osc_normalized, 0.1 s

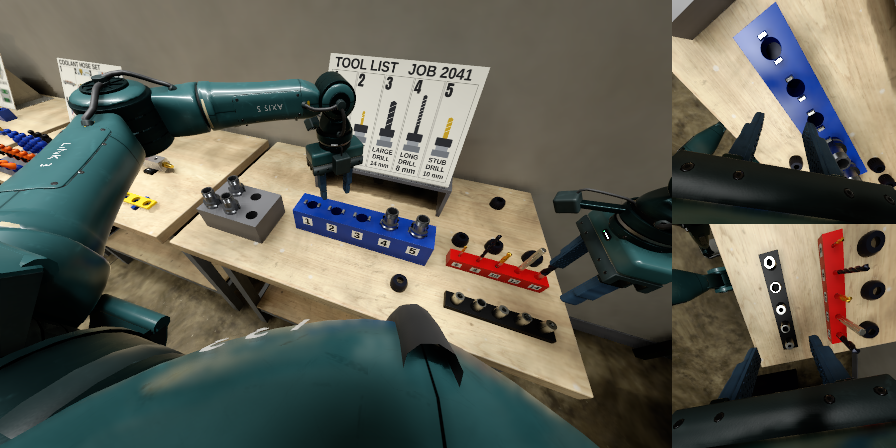R 389 -294 991, 0 0 -100, 100 -6 0, 60. L 503 147 982, 1 0 -100, 64 -77 1, 48. Base. Head 17 48. Camera 104 23 1332, 63 19 -75, 29 -96 0

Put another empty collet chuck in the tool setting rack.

[0.000, 0.000, 0.000, 0.000, 0.000, 0.000, -0.09, -0.019, 0.119, 0.001, 0.000, 0.000, 0.000, 0.13, 0.000, 0.000, 0.000, 0.000, 0.000]
